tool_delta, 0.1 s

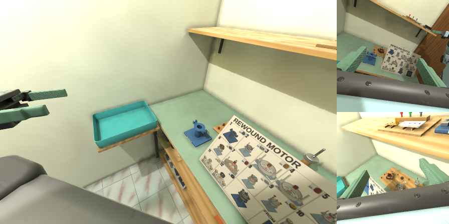R 473 73 101, 21 29 93, 97 0 -22, 110. L -270 158 234, 92 7 38, 38 -21 -90, 110. Base. Head 16 40. Camera 629, 0 64 77, 100 0 0

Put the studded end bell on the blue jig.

R501499500500500500500 L500499500500500500500 B513506570
